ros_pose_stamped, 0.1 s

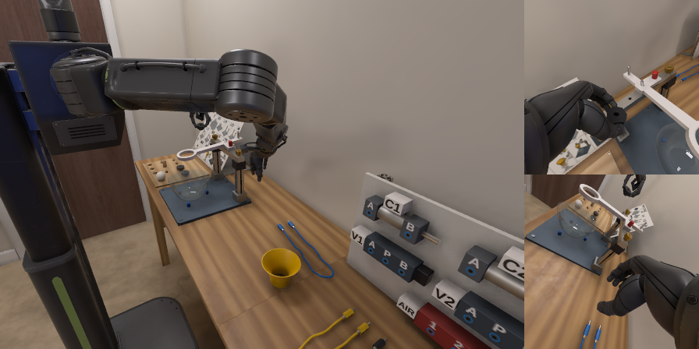R 475 -165 214, 0 0 -100, 27 96 0, 38, tips 12 14 105, 18 65 106, 4 64 106, -11 66 103, -23 67 92. L 458 270 281, -9 -41 -91, -98 21 0, 29, tips 12 -19 104, 20 -61 105, 5 -60 105, -9 -36 47, -18 -35 43. Base. Camera 59 -813 590, 50 75 -44, 83 -55 2
right_pose: {position: {x: 0.4746, y: -0.1653, z: 0.2141}, orientation: {x: 0.139, y: 0.990, z: -0.001, w: 0.000}}
right_gripper: {position: 0.0379}
right_thumb: {thumb_x: 0.0124, thumb_y: 0.0139, thumb_z: 0.1048}
right_index: {index_x: 0.0179, index_y: 0.0646, index_z: 0.1059}
right_middle: {middle_x: 0.0039, middle_y: 0.0643, middle_z: 0.1057}
right_ring: {ring_x: -0.0106, ring_y: 0.0656, ring_z: 0.1026}
right_little: {little_x: -0.0229, little_y: 0.0666, little_z: 0.0918}
left_pose: {position: {x: 0.4577, y: 0.2696, z: 0.2810}, orientation: {x: 0.614, y: -0.760, z: 0.134, w: 0.165}}
left_gripper: {position: 0.0291}
left_thumb: {thumb_x: 0.0124, thumb_y: -0.0191, thumb_z: 0.1044}
left_index: {index_x: 0.0197, index_y: -0.0613, index_z: 0.1049}
left_middle: {middle_x: 0.0048, middle_y: -0.0603, middle_z: 0.1048}
left_ring: {ring_x: -0.0086, ring_y: -0.0362, ring_z: 0.0469}
left_little: {little_x: -0.0183, little_y: -0.0348, little_z: 0.0426}
base: {forward: 0.0000, left: 0.0000, turn_left: 0.000}

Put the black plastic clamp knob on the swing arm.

right_pose: {position: {x: 0.4745, y: -0.1654, z: 0.2141}, orientation: {x: 0.139, y: 0.990, z: -0.001, w: 0.000}}
right_gripper: {position: 0.0384}
right_thumb: {thumb_x: 0.0124, thumb_y: 0.0132, thumb_z: 0.1047}
right_middle: {middle_x: 0.0039, middle_y: 0.0644, middle_z: 0.1057}
right_ring: {ring_x: -0.0106, ring_y: 0.0657, ring_z: 0.1026}
right_little: {little_x: -0.0230, little_y: 0.0672, little_z: 0.0918}
left_pose: {position: {x: 0.4778, y: 0.2233, z: 0.3330}, orientation: {x: 0.663, y: -0.700, z: 0.183, w: 0.192}}
left_gripper: {position: 0.0145}
left_thumb: {thumb_x: 0.0135, thumb_y: -0.0293, thumb_z: 0.1020}
left_index: {index_x: 0.0198, index_y: -0.0570, index_z: 0.1040}
left_middle: {middle_x: 0.0047, middle_y: -0.0547, middle_z: 0.1031}
left_ring: {ring_x: -0.0089, ring_y: -0.0356, ring_z: 0.0467}
left_little: {little_x: -0.0180, little_y: -0.0348, little_z: 0.0426}
base: {forward: 0.0001, left: 0.0001, turn_left: 0.000}
